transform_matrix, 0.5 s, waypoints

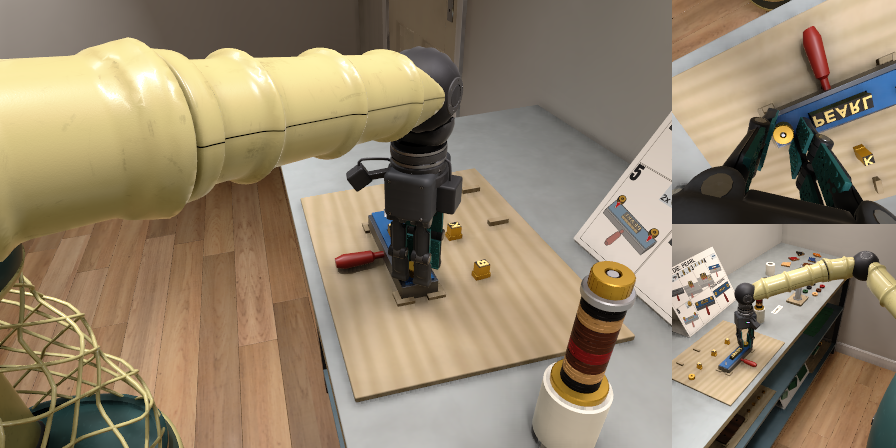R 825 -107 57, 0 0 -100, 48 88 0, 27. Camera 747 -606 468, -4 82 -57, 100 -1 -8
matrix: -0.878 0.479 0.002 0.825 0.479 0.878 -0.001 -0.107 -0.002 0.000 -1.000 0.057; gripper: 0.027

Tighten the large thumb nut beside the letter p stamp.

matrix: -0.949 -0.316 0.001 0.825 -0.316 0.949 0.001 -0.107 -0.001 0.000 -1.000 0.056; gripper: 0.000
